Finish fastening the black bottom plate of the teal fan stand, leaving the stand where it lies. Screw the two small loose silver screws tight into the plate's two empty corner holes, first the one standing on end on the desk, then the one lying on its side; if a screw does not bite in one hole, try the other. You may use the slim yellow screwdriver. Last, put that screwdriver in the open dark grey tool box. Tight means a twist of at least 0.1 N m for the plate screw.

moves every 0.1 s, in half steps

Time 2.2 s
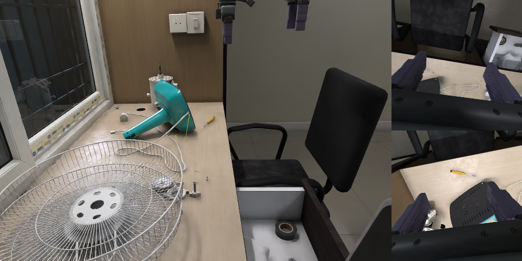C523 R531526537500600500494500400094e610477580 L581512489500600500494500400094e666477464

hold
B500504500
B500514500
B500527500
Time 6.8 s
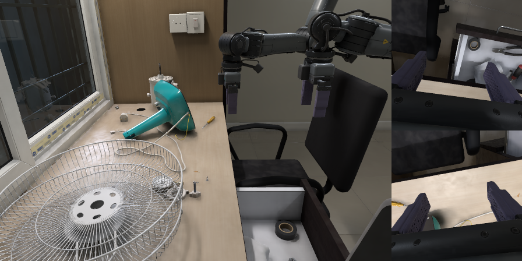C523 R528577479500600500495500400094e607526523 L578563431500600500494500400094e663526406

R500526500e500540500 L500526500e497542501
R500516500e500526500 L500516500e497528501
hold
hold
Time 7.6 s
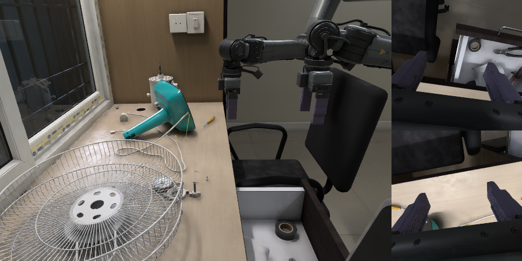C523 R528580479499600499494499400094e607531523 L577567431500600500494500400094e663532406

R490494511492512516460 L455514494500500506500
R483490517486516527500 L426522492500500511500
R479488522479520533500 L404530488501500515500
R478486526476522536460 L396532487501500515500
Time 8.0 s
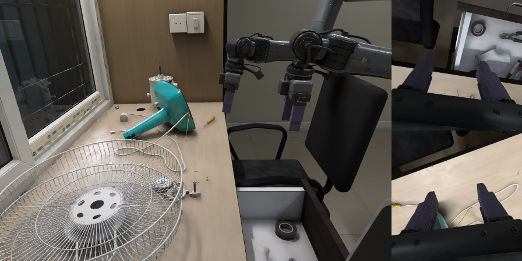C523 R524578483477597488482484403057e615535528 L560573429491600501494500400061e654535410

R478484526474522537460 L395532485501500515500
R476480525470520534461 L393530484502500518500
R476480525469520533500 L394530482500500517500
R476480525469518533500 L395532485500500517500
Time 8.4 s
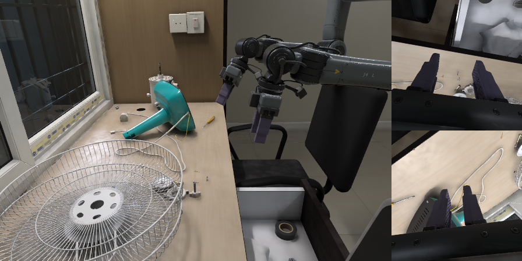C523 R518573489451583473475457413016e631537527 L537580425480598501494500400055e639538415

R484486520477512523500 L403528486501500515500
R495494509490506511500 L440516491500500511500
L477504498
R502502501
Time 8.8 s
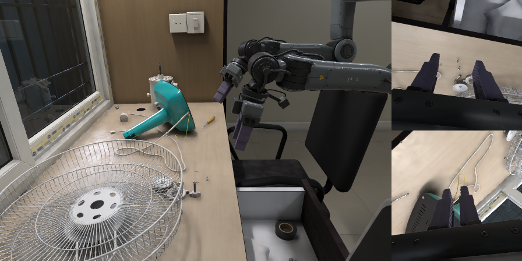C523 R517572491443576469475448418015e637537521 L526583424474597502494500400055e630539416

hold
hold
hold
Re496504516
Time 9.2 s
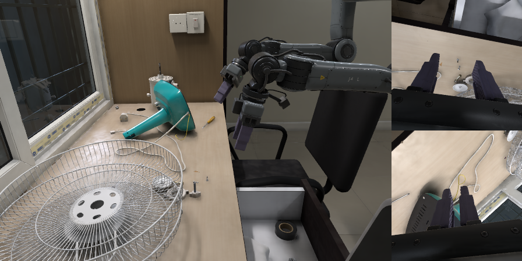C523 R517572491443576469475448418015e638537521 L526583424474597502494500400055e630539416

Re490508545
Re483510564
Re480508567
R500500500e477504568
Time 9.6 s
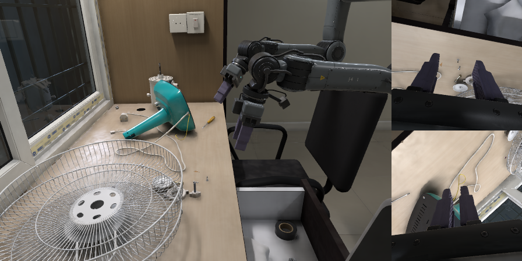C523 R517572491443576469475449418015e634539534 L526583424474597502494500400055e630539416

Re473498567
Re472496564 L498502499
R493496506492500504500e482496542 L492504499
R485490512485500507500e496498516 L484508498499500502500
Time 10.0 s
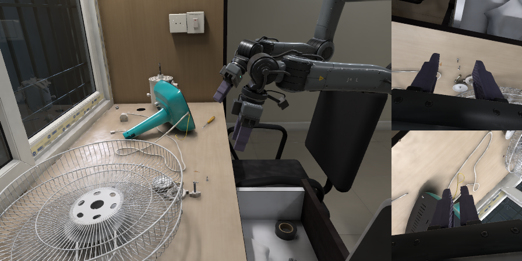C523 R516571492442574467476445420015e629538547 L525583424474597501494500400055e629539416

R477482517477500511500e505500498 L474512497500500504500
R472478524472500513500 L463516495500500506500
R467476531467500514500 L457518495500500506500
R467474531467500515500 L457520495502500507500
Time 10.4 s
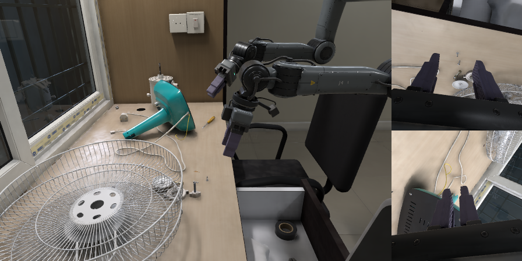C523 R511567496436562454481429432015e630538546 L518587422471596501494500400055e624538417

R471472526467500515500 L457520495502500507500
R479474522467500515500 L460518494
R487476517467500515500 L468514495500500504500
R496476511467500515500 L478508496500500504500
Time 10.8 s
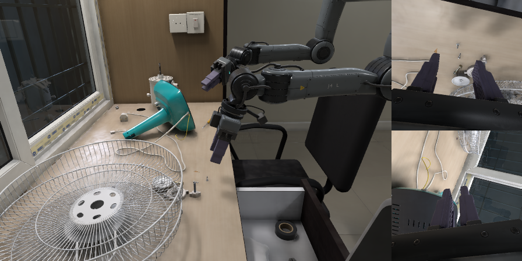C523 R505560502430537439492411455015e629538547 L508591421466594502494500400055e618538418

R504476508467502515500 L490506498
R504478506467502515500
R502476507469500516500
R501476509469500516500
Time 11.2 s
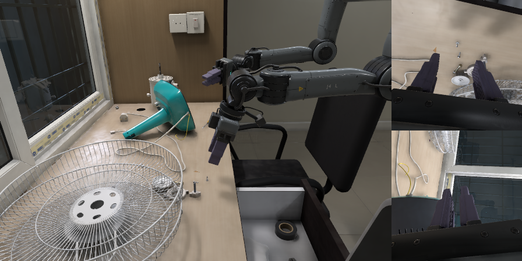C523 R506555503426513434502402479015e631538546 L508591421466594502494500400055e617538418

R501476509467500515500
R501476509467502515500
R503476510467502515500
R503476510469500514500
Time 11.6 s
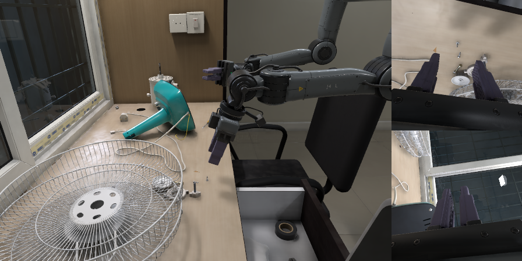C523 R507550505426487434513401504015e631538544 L508591421466594502494500400055e617538418

R503480510474500512500
R502486507479500509500
R501494503
R500498500497500501500
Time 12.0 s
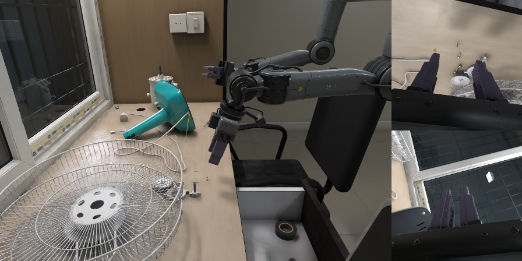C523 R507547507427475437519403516015e629538543 L508591421466594502494500400055e617538418

hold
hold
L497510501500500500461
L491522501
L485536501
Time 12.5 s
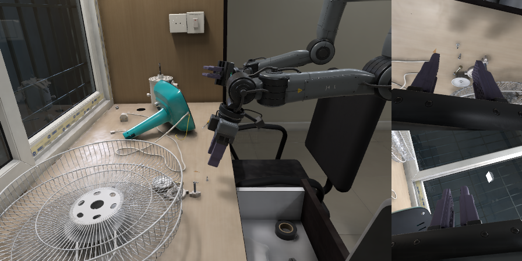C523 R507547507427475437519403516015e628538543 L507593421466594502494500400055e616537418

L480546501
L482548502
L485544501
L489532500
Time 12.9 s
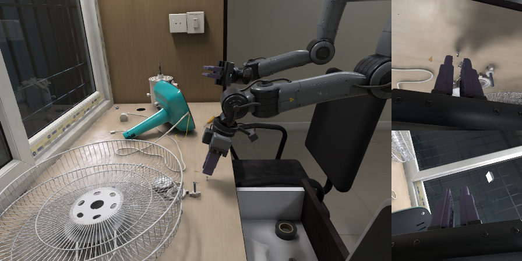C523 R507547507427475437519403516015e629538543 L503604421466594502494500400016e611536418

L491522501
L494514500
L496510500
hold
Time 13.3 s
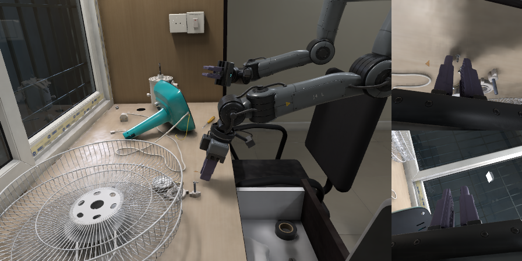C523 R507547507427475437519403516015e629538543 L501608421466594502494500400016e608536418

hold
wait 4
L501500503
hold
L500500500
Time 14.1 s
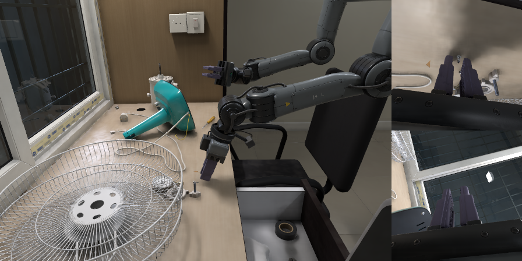C523 R507547507427475437519403516015e628538543 L502608422466594502494500400016e608536418

hold
L500500500500500500484
L500500500
hold
hold
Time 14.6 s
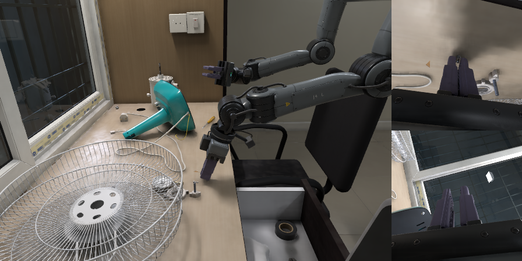C523 R507547507427475437519403516015e628538543 L501608422466594502494500400006e608536418

hold
hold
hold
hold
Le500500487
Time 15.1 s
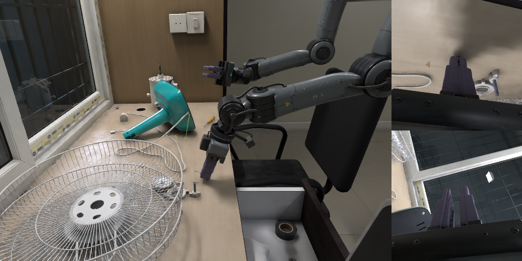C523 R507547507427475437519403516015e629538543 L501608422466594502494500400002e608536418

Le498500470
Le496498458
Le493496455
Le489492455
